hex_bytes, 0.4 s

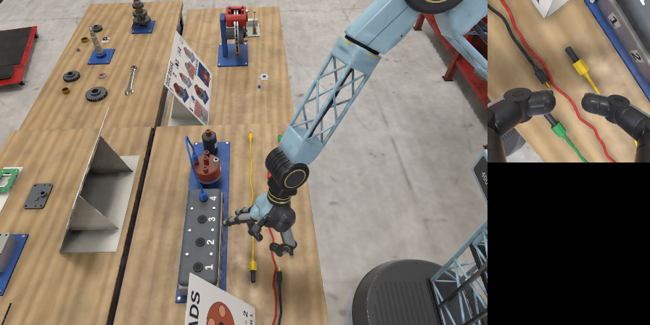R 32 925 474, -18 96 -22, -78 0 63, 27, tips 0 -26 158, 30 125 157, 0 24 160, -30 125 157. Camera 1928, -3 77 64, 100 3 0

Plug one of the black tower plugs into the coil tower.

7E76F294C88D63652FD3A800800800800800800800800800800800800
